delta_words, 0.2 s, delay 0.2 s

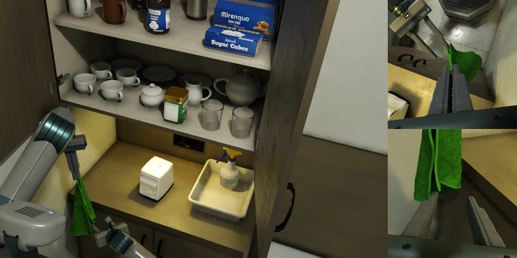R -309 1299 1113, -50 47 73, 83 0 56, 50. L -397 1071 1160, 18 95 -24, -98 16 -11, 3. Camera 1313, 4 57 82, 100 -7 0

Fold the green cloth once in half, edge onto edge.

R left 1 up 3 away 1 L right 0 tipaway 0 open 1
